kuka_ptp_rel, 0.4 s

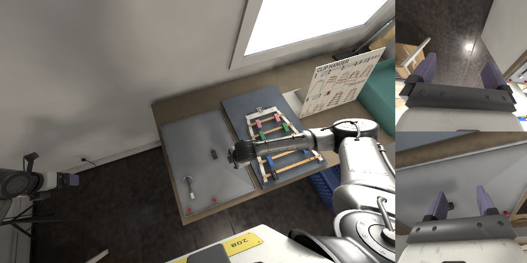R joints 45 56 -96 125 42 -72 -12, 284 -235 69, 0 0 -100, -100 -2 0, 60. L joints 3 68 -11 112 67 -91 24, 386 471 211, 0 0 -100, 0 -100 0, 94. Torso joints 516. Base. Head -18 69. Camera 213 -17 800, 35 -11 -93, -31 -95 0

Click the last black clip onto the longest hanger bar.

R: PTP_REL {A1 3.09, A2 -11.81, A3 1.29, A4 -9.24, A5 4.36, A6 -2.58, A7 0.79}
